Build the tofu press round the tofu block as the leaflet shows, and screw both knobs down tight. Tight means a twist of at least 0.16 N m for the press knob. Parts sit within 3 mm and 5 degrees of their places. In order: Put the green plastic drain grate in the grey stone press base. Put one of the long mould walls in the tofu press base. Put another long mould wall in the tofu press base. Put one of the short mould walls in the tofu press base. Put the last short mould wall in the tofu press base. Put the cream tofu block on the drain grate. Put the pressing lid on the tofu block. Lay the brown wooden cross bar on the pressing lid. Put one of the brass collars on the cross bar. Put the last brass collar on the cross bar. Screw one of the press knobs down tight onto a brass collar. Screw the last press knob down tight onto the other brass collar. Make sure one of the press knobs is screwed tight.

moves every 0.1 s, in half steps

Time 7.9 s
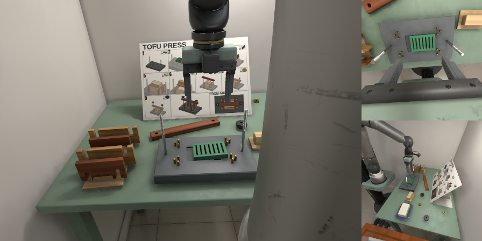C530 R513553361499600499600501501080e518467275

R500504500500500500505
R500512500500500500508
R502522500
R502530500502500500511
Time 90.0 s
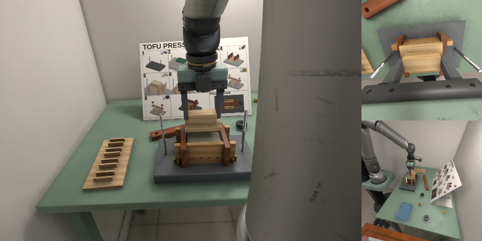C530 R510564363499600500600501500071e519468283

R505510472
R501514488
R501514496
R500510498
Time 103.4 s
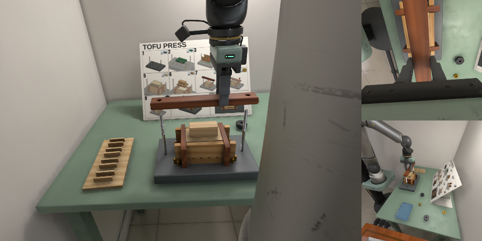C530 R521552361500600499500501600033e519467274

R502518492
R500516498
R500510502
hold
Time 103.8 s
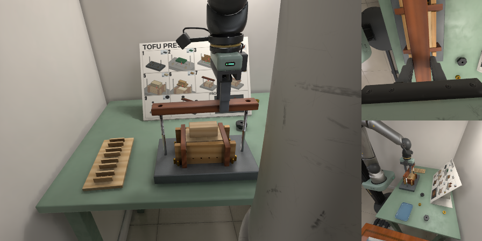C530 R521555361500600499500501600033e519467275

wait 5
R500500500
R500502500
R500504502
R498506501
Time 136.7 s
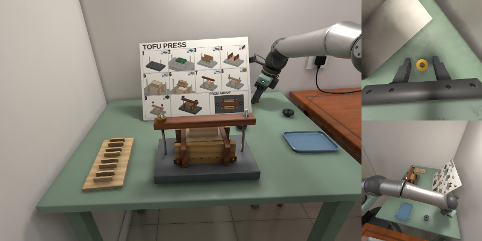C530 R575597453474595517557501582044e598526354

hold
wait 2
R500502500500500500494
hold
R500502498500500500494
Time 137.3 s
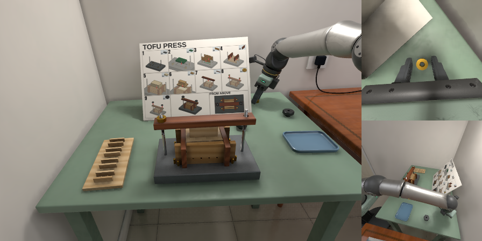C530 R575597453474595517557501582038e598526354

hold
R498500500500500500494
hold
R500500500500500500494
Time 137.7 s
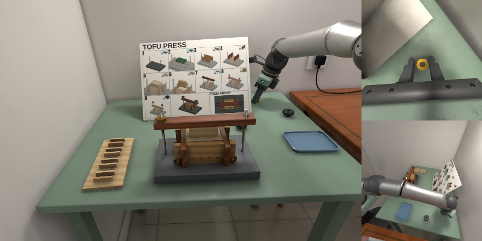C530 R575597453474595517557501582028e598526353

hold
R500502500500500500494
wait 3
R500500500
R500498500
R502494499
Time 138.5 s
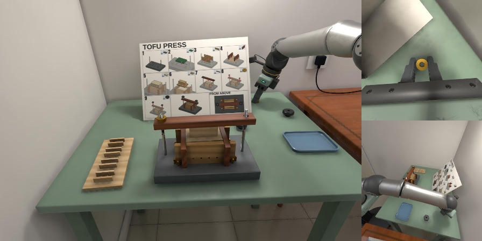C530 R575597453474595517557501582023e598526353

R503488497
R505486497
R504484499
R502486499
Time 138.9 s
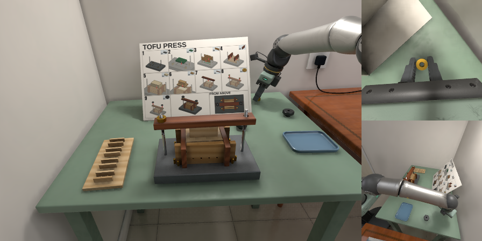C530 R576594452474595517557501582023e599524353

R500488498
R500492498
R500494498
hold
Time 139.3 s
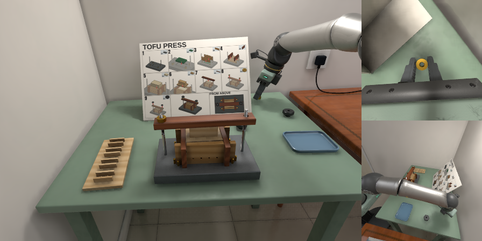C530 R576592452474595517557501582023e599523352

hold
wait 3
R503494495
R507486487
R512472476500498500500
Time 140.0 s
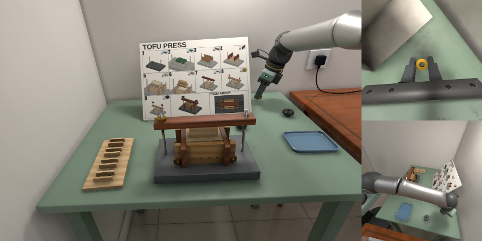C530 R577591450474595517557501582023e600520351

R516460467
R521442456500498500500
R523432446498496500500
R521430439498496500500
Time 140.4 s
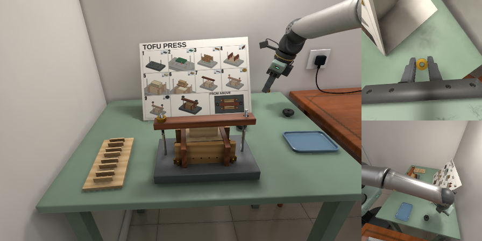C530 R581579441474595517556501583023e604506342

R513436435498496500500
R505440435500494500500
R496444437500494500500
R484446430498494500500
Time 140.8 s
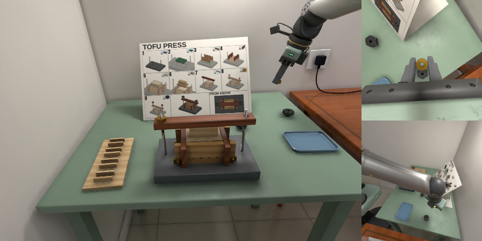C530 R583565427473595516553501585023e606491328

R471448423498492500500
R465452422498492500500
R465456422498492500500
R462462419500494500500
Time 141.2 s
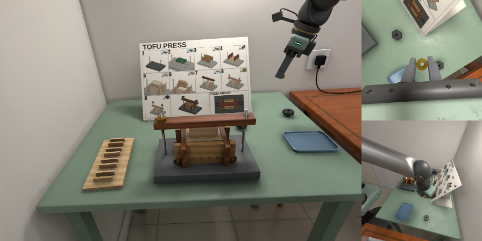C530 R576554410473595514548501588023e603480313

R455468420500494500500
R451476423498492500500
R445486427498492500500
R440492430500492500500
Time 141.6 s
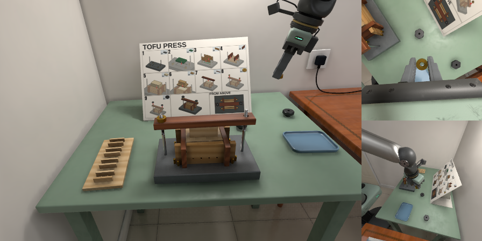C530 R565549392472595513543501590023e598472298

R436494431500492502500
R432496431498492501500
R432500432498492500500
R434502433500492500500
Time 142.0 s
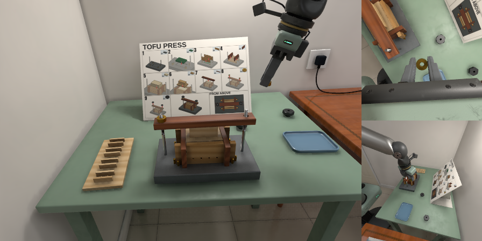C530 R550548377471595511537501593023e593469287

R438504434500492500500
R444504443500494500500
R455504454500496500500
R469502468
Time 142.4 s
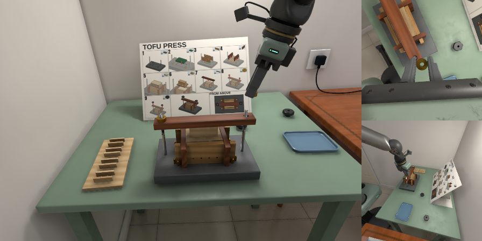C530 R539549365471595510533501594023e590468279

R482500481500498500500
R492500492
hold
hold
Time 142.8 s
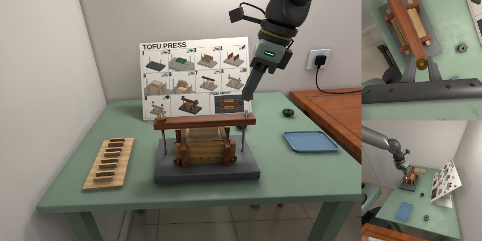C530 R535549362471595509532501595023e590467278

hold
hold
R502506500
R502512500
R500522498498500501500
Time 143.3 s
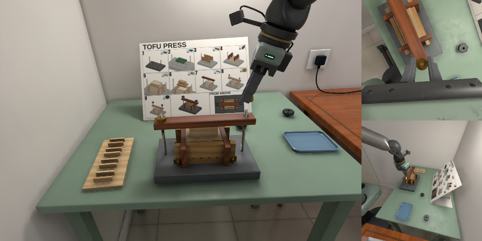C530 R535551362471595509532501595023e590467278

R500528498
R502524500
R500516498
hold
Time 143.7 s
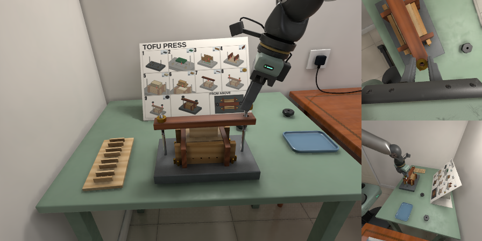C530 R535556361470595508532502595023e590468280

R500502500
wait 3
R500502500
R500504500
R500506498
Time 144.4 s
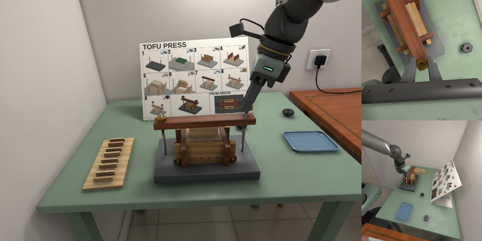C530 R535557361470595508532502595023e590468281

R500508498
R500508500
R500500500
hold
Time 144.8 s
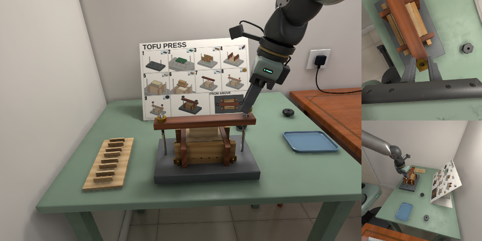C530 R535557361470595508532502595023e590468281

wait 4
R502500500
R502502500
R502506500
R500508500
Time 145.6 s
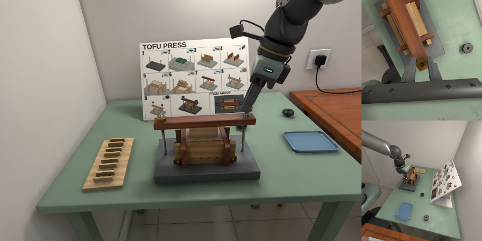C530 R535557361470595508532502595023e590468281

R500510500500500500500
R500512498
R500510498
R502508499
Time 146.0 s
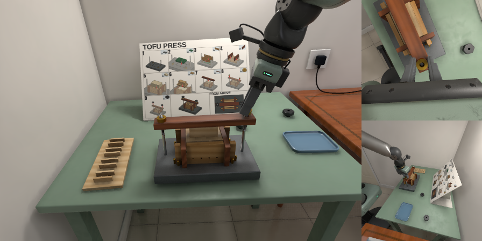C530 R535559361470595509532501595023e590468281

R502508500
R502506500
R504506499
hold
